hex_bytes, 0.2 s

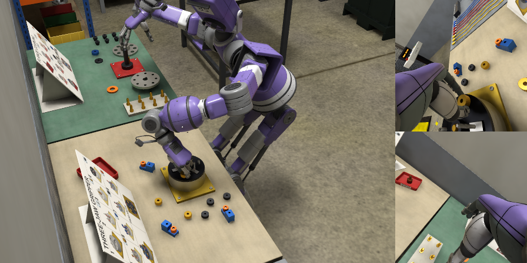R -267 880 1647, 0 100 0, -90 0 -43, 96, tips 15 -12 123, 21 106 124, 4 106 125, -13 107 122. L -75 1119 1126, 18 97 16, -68 0 73, 10, tips 15 -31 124, 16 -66 125, 7 -45 63, -10 -43 56. Base. Camera 1211, -1 64 77, 100 2 0

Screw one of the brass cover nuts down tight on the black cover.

8008008008008008000008008008008008008008008008008008008007FC8037F9932801CA6FFF800800800800800800800800800800800800800800800
